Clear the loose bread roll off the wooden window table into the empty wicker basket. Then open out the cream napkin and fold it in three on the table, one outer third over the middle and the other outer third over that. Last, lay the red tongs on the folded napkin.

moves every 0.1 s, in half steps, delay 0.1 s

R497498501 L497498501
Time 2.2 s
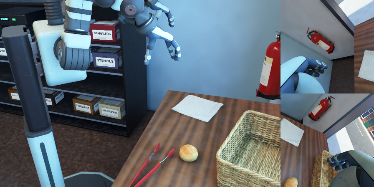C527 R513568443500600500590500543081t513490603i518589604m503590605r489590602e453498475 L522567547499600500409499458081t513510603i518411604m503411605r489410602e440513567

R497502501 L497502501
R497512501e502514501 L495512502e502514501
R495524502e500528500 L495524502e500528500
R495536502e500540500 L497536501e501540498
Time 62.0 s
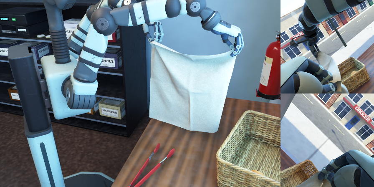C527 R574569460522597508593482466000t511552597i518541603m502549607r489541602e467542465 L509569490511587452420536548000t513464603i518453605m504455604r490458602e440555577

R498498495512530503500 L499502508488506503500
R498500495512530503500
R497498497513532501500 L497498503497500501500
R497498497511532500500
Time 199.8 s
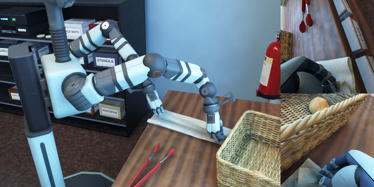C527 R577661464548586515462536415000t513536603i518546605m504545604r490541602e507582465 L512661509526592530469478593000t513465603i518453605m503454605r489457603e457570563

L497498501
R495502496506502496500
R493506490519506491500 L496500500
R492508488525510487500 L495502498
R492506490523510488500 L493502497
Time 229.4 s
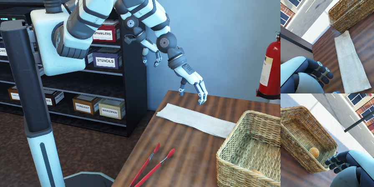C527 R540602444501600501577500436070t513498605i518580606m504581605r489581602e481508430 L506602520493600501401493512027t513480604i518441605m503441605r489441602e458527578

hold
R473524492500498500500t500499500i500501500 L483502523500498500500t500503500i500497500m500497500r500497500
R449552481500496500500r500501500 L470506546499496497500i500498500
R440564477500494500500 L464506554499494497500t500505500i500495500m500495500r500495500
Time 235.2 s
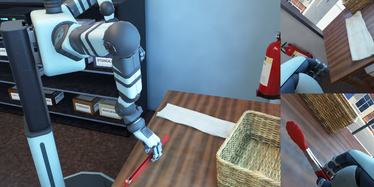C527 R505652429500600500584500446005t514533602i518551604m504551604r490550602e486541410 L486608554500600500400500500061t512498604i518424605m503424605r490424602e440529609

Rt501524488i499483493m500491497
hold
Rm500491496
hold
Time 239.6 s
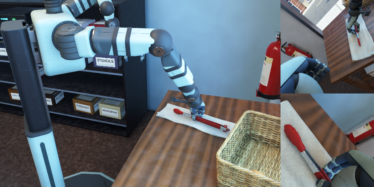C527 R557663505500600500553500585007t513531603i518550605m505550603r490549602e512559456 L486608554500600500400500500061t512498604i518424605m503424605r490424602e441529609

Rt501500500i501501500m500501500r500501500
Rm500501499r500501500
R498498499t500502499i501500499r500502500
Rt499499498i501503499m500504499r500506500
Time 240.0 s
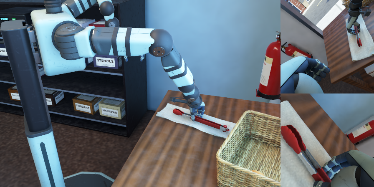C527 R557663505501600500553500585016t515526604i519554605m505553604r490552602e512559456 L486608554500600500400500500061t512498604i518424605m503424605r490424602e441529609

Rt498493499i500508500m499509501r500507500
Rt498489499i500513500m499514501r500511500
Rt498490500i499512500m498514501
Rt499493500i498508500m499511500r500508499
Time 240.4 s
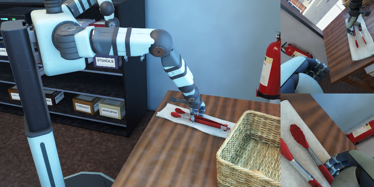C527 R557663505500600500553500585044t513512604i519568605m504568605r490564602e512559456 L486608554500600500400500500061t512498604i518424605m503424605r490424602e441529609

Rm500501500
Rt500495500i498504500m500501500r500507499
Rt500494500i500504500m500503500r500507500
Rt500493500i500506500m500508500r500508501
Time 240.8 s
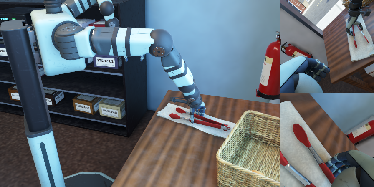C527 R557663505501600500553500585055t512505604i517574605m503572605r490572601e512559456 L486608554500600500400500500061t512498604i518424605m503424605r490424602e441529609

Rt500493500i500508500m500510500r500508501
Rt500494500i500506500r500506500
Ri500502500m500503500r500504500
hold
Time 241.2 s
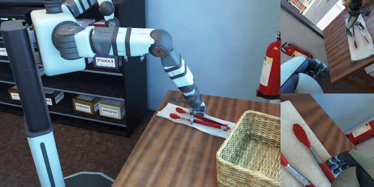C527 R557663505500600500553500585071t512497604i517581605m503581605r489582602e512559456 L486608554500600500400500500061t512498604i518424605m503424605r490424602e441529609

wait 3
R497480501
R497462501
R497452501e496466485
R496450500
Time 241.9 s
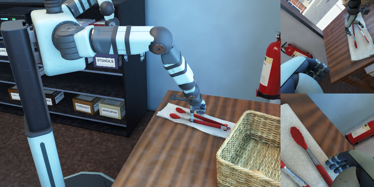C527 R557659505501600500553500585071t512497604i517581605m503581605r489582602e512555455 L486608554500600500400500500061t512498604i518424605m503424605r490424602e441529609

R495436498
R488428492502502501500
R470434475502506501500
R453448454500508500500
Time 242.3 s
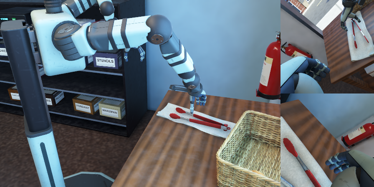C527 R555645503501600501554499584071t512497604i517581605m503581605r489582602e508542447 L486608554499600500400499500061t512498604i518424605m503424605r490424602e441529609

R441460440499510502500
R433464435499512502500
R429466433500512500500e449470418
R431466434500510500500e443478417
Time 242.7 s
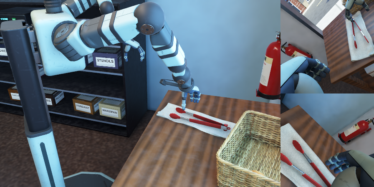C527 R543636489501600500561499579071t512497604i517581605m503581605r489582602e499533430 L486608554500600500400500500061t512498604i518424605m503424605r490424602e441529609

R431466434499510502500e436480423
R430466436499512502500
R430468437499512502500e433462454
R435468440500510500500e444438488
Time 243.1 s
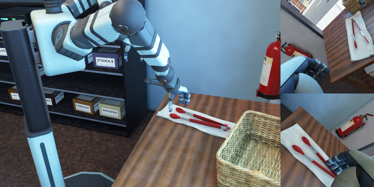C527 R528629474500600501568499573071t512497604i517581605m503581605r489582602e483527415 L486608554499600500400499500061t512498604i518424605m503424605r490424602e441529609

R460480462500506500500e471452506
R486492487
hold
hold
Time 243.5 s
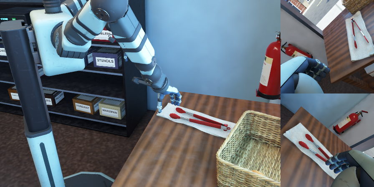C527 R521625468500600501571499571071t512497604i517581605m503581605r489582602e479521415 L486608554500600500400500500061t512498604i518424605m503424605r490424602e441529609

hold
hold
R496498500
R496498498498500499500
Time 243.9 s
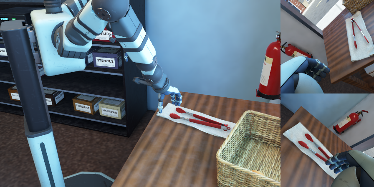C527 R522625467500600501571499571071t512497604i517581605m503581605r489582602e479521416 L486608554499600500400499500061t512498604i518424605m503424605r490424602e441529609

hold
hold
hold
hold
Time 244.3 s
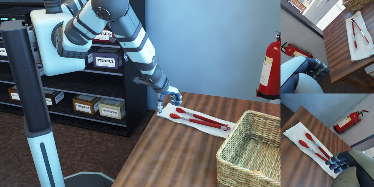C527 R522625467500600500571500571071t512497604i517581605m503581605r489582602e479520416 L486608554500600500400500500061t512498604i518424605m503424605r490424602e441529609

hold
hold
hold
hold
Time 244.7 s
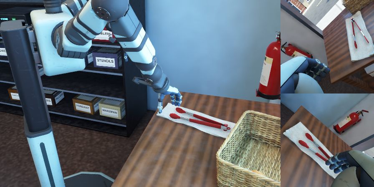C527 R522625467500600500571500571071t512497604i517581605m503581605r489582602e479520416 L486608554500600500400500500061t512498604i518424605m503424605r490424602e441529609

hold
hold
hold
hold
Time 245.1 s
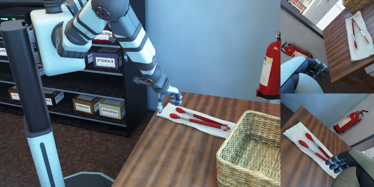C527 R522625467500600500571500571071t512497604i517581605m503581605r489582602e479520416 L486608554500600500400500500061t512498604i518424605m503424605r490424602e441529609

done
